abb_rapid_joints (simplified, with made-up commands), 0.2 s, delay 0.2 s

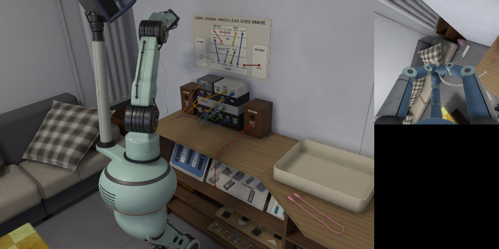R joints -34 23 67 42 52 116, 491 492 520, 14 79 -60, -12 -59 -80, 3, tips 0 -9 146, 8 5 137, -10 3 137. Torso joints 277. Base. Camera -712 -991 923, 61 65 -45, 70 -71 -7
MoveAbsJ [-34.1,22.7,66.9,42.2,51.5,116.1], v10, fine, tool0;
g_MoveTo 2.9;
Set_thumb [0.0,-8.8,145.6];
Set_index [8.1,5.0,137.3];
Set_middle [-9.7,2.6,136.9];
Set_torso [276.8];
Set_base [0.0,0.0,0.0];

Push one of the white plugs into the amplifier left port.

MoveAbsJ [-35.5,23.7,65.0,33.7,44.6,128.7], v200, fine, tool0;
g_MoveTo 0.6;
Set_thumb [0.0,-2.1,143.0];
Set_index [-2.4,-0.1,129.8];
Set_middle [1.3,-1.2,129.4];
